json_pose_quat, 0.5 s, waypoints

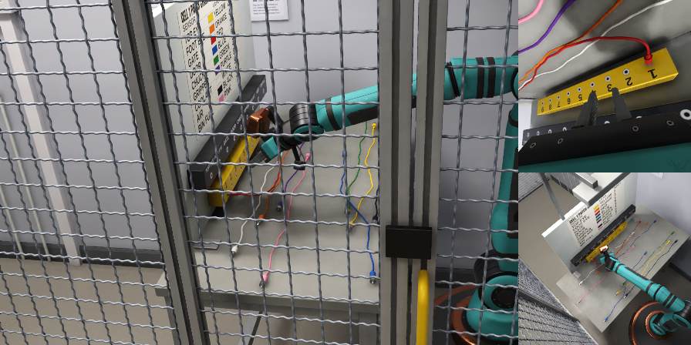R 701 219 121, 76 2 -65, -2 100 1, 27. Camera -253 1452 901, 54 -70 -47, -82 -57 -9
{"arm": {"position": [0.701, 0.219, 0.121], "rotation": [0.419, -0.010, 0.908, 0.008], "gripper": 0.027}}

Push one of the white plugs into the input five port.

{"arm": {"position": [0.757, 0.005, 0.113], "rotation": [0.385, 0.286, 0.868, -0.127]}}
